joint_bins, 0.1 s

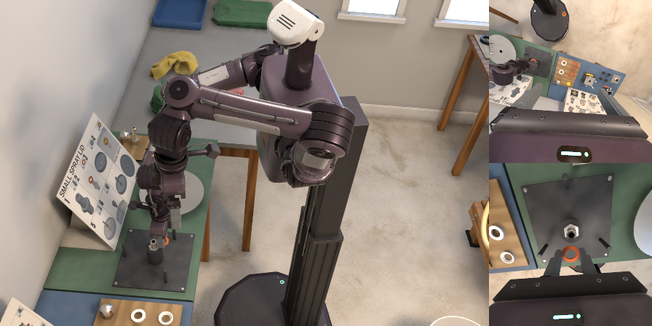R joints 73 2 -105 71 -69 -12 -7, 442 39 125, 0 0 -100, -25 -97 0, 34. L joints -3 146 23 105 -84 58 123, 402 317 608, 0 0 -100, 0 100 0, 110. Torso joints 933. Base. Camera 412 1090 1476, -15 -71 -69, -99 16 5

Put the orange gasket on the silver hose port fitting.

128 128 127 122 130 131 122 65 128 128 128 128 128 128 128 255 128 128 128 128
